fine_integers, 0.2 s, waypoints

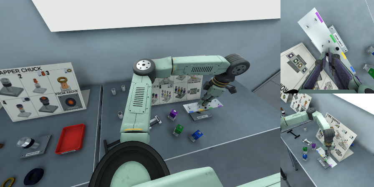R 486 -457 94, 0 0 -100, -82 57 0, 6. Base. Head -12 48. Camera 233 -16 543, 65 -14 -74, -21 -98 0
48621,-45680,9355,-14600,27787,13,639,0,0,0,-2111,8371

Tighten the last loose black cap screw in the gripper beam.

48601,-45782,9351,-13858,28157,23,0,3,-8,0,-2122,8365
